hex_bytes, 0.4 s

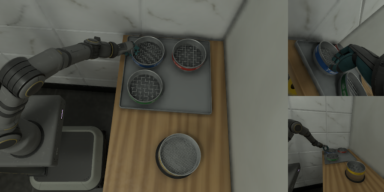R -52 876 534, 32 94 12, 88 -34 32, 14, tips 12 25 105, 18 52 106, 4 52 106. Camera 943, 0 94 35, 100 0 0

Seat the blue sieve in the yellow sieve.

7F97988FB800800800F6A8078337EF8007BC7F18007DC7F6
